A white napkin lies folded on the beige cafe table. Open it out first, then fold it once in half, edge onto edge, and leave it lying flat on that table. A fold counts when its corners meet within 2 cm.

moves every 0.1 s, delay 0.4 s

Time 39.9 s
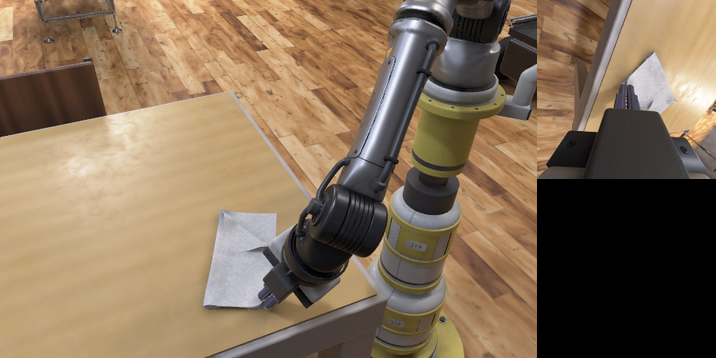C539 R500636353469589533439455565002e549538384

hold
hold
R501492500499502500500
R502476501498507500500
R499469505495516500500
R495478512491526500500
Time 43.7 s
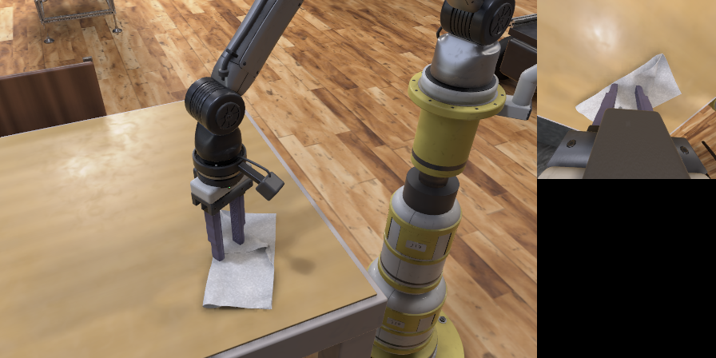C539 R485638378501600501565498576023e528527410

R501497500
R501493500
R500493500
R500496500
hold
hold
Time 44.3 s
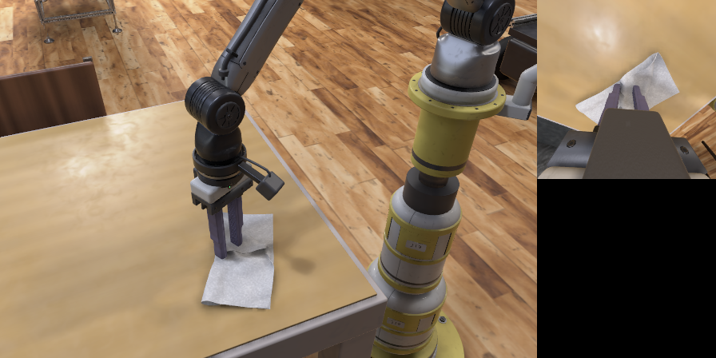C539 R486637378501600501565498576023e529526410

hold
R500499500500500500487
R500498500
hold
hold
R500502501
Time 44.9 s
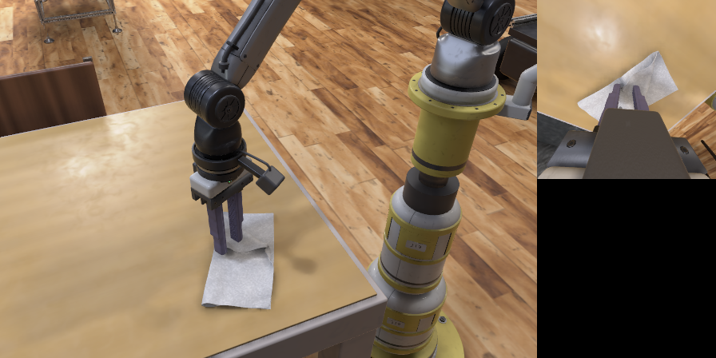C539 R486636378501600501565498576022e529525410

R500504500
R500505500
hold
hold
hold
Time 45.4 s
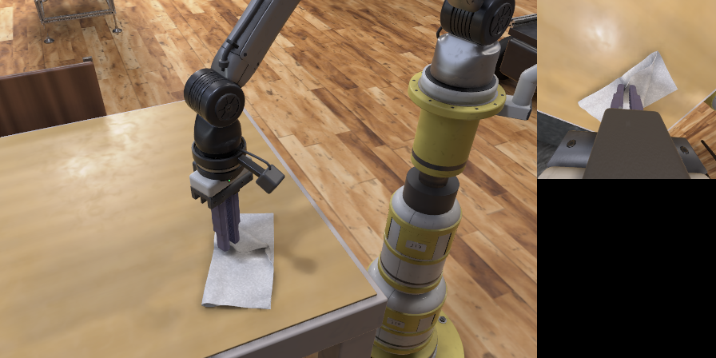C539 R486636378501600501565498576010e529526410

R500500500500500500491
hold
hold
hold
hold
hold
